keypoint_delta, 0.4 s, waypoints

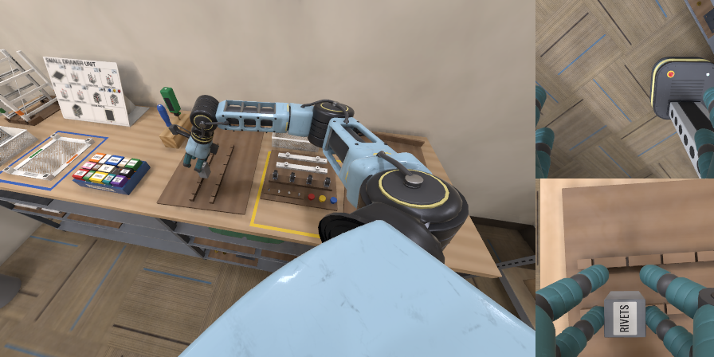R -244 460 416, -41 91 8, 19 0 98, 22, tips 19 -19 131, 19 19 131, -19 22 132, -19 -22 132. L -533 256 -114, 0 100 0, 75 0 66, 112, tips 19 66 131, 19 -66 131, -19 -66 131, -19 66 131. Base. Head -41 53. Camera 1398, 0 80 60, 100 0 0

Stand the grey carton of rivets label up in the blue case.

R500500500499499495501499504t500500501i500500500m500474490r500526490 L500500499 B594574501 E501500
